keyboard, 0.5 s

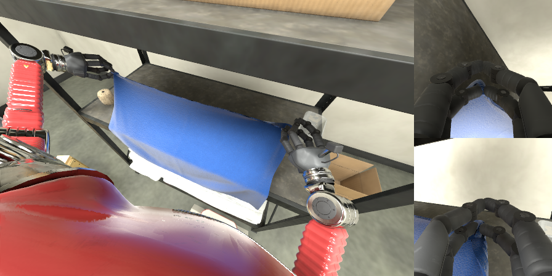R 278 347 293, 1 -3 100, 100 4 -1, 0, tips 18 -2 147, 18 6 149, -18 2 143, -18 -14 149. L -441 347 636, 67 45 59, 58 -81 -3, 0, tips 18 4 146, 18 -5 148, -18 -8 143, -18 8 145. Head 25 54. Camera 1436, 0 81 58, 100 0 0

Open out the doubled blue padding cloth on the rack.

R> d17 r5 w40 k6 e4 l3 L> d17 r6 w39 i5 q4 j3
